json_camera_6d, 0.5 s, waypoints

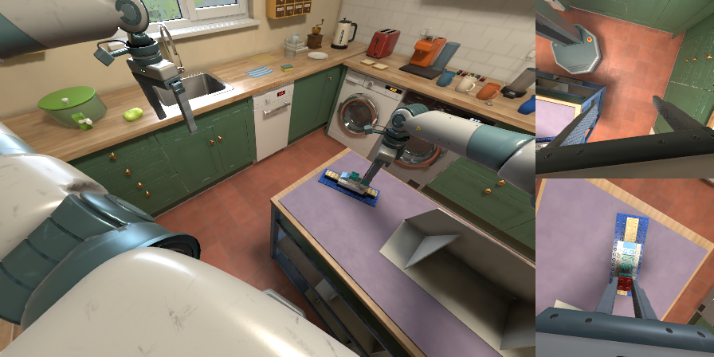R 407 -11 717, 0 63 77, 55 -65 53, 31. L -289 -181 563, 0 63 77, -86 -39 32, 128. Base. Camera 1527, 0 -63 -78
{"right": {"position": [0.407, -0.011, 0.717], "rotation": [-0.835, -0.428, 0.345, 0.550, -0.646, 0.530], "gripper": 0.031}, "left": {"position": [-0.289, -0.181, 0.563], "rotation": [-0.509, 0.667, -0.544, -0.860, -0.394, 0.323], "gripper": 0.128}, "base": [0.000, 0.000, 0.000]}

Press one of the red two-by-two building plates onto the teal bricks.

{"right": {"position": [0.406, -0.006, 0.723], "rotation": [-0.836, -0.428, 0.345, 0.549, -0.646, 0.530], "gripper": 0.001}, "left": {"position": [-0.289, -0.181, 0.564], "rotation": [-0.510, 0.667, -0.543, -0.860, -0.395, 0.323], "gripper": 0.128}, "base": [0.000, 0.000, 0.000]}
